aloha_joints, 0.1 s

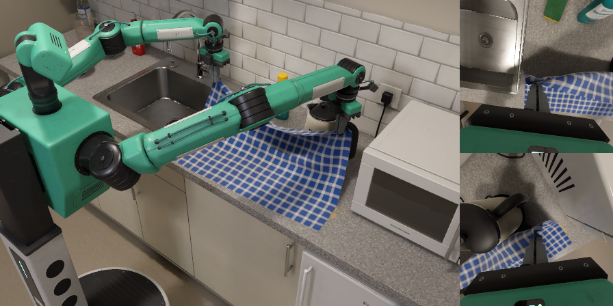R joints -57 139 29 44 -46 84 -167, 705 -597 239, 0 0 -100, -42 -91 0, 3. L joints 104 -1 -95 51 -76 94 -128, 705 -60 235, 0 0 -100, 0 -100 0, 2. Torso joints 669. Camera -448 -1101 1139, 59 50 -64, 64 -77 -1
[1.812, -0.019, -1.660, 0.895, -1.325, 1.645, -2.234, 0.02, -0.995, 2.432, 0.512, 0.772, -0.810, 1.471, -2.923, 0.02, 0.669]

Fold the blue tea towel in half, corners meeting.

[1.813, -0.018, -1.660, 0.898, -1.325, 1.645, -2.231, 0.02, -0.992, 2.431, 0.512, 0.776, -0.812, 1.470, -2.922, 0.04, 0.669]
